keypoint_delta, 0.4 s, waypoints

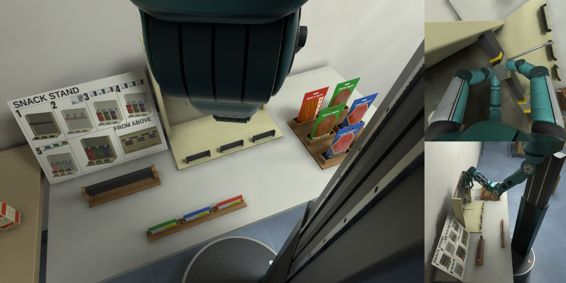R 112 502 754, 0 98 22, -66 17 -73, 14, tips 0 -8 150, 27 15 152, -6 3 150. Base. Camera 765, -3 79 62, 100 3 0

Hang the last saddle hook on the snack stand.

R500511500490503491508498512t500505497i486492495m509495494 B500500500
